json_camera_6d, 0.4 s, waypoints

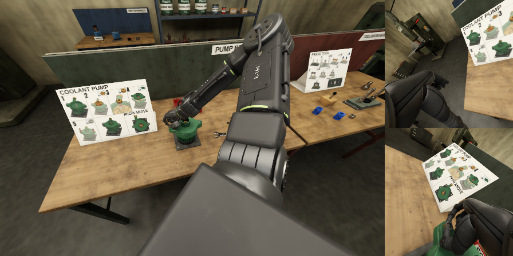R -110 -6 654, -10 67 73, -81 -49 34, 5, tips 14 25 91, 18 49 92, 6 37 53, -8 35 47, -18 35 43. L -476 107 297, 0 68 74, 83 42 -38, 81, tips 13 10 103, 18 -89 104, 3 -90 105, -11 -90 102, -24 -88 86. Base. Head -56 48. Camera 598, 0 -67 -74
{"right": {"position": [-0.110, -0.006, 0.654], "rotation": [-0.584, 0.559, -0.589, -0.806, -0.487, 0.337], "gripper": 0.005, "thumb": [0.014, 0.025, 0.091], "index": [0.018, 0.049, 0.092], "middle": [0.006, 0.037, 0.053], "ring": [-0.008, 0.035, 0.047], "little": [-0.018, 0.035, 0.043]}, "left": {"position": [-0.476, 0.107, 0.297], "rotation": [0.565, -0.608, 0.558, 0.825, 0.417, -0.381], "gripper": 0.081, "thumb": [0.013, 0.010, 0.103], "index": [0.018, -0.089, 0.104], "middle": [0.003, -0.090, 0.105], "ring": [-0.011, -0.090, 0.102], "little": [-0.024, -0.088, 0.086]}, "base": [0.000, 0.000, 0.000], "head": [-0.970, 0.830]}

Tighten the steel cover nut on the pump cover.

{"right": {"position": [-0.107, -0.006, 0.653], "rotation": [-0.988, -0.109, -0.113, 0.015, -0.784, 0.621], "gripper": 0.000, "thumb": [0.017, 0.034, 0.085], "index": [0.018, 0.039, 0.086], "middle": [0.006, 0.037, 0.053], "ring": [-0.008, 0.036, 0.047], "little": [-0.018, 0.034, 0.044]}, "left": {"position": [-0.477, 0.107, 0.298], "rotation": [0.564, -0.609, 0.557, 0.825, 0.417, -0.380], "gripper": 0.081, "thumb": [0.013, 0.010, 0.103], "index": [0.018, -0.089, 0.104], "middle": [0.003, -0.090, 0.105], "ring": [-0.011, -0.090, 0.102], "little": [-0.024, -0.088, 0.086]}, "base": [0.000, 0.000, 0.001], "head": [-0.969, 0.830]}
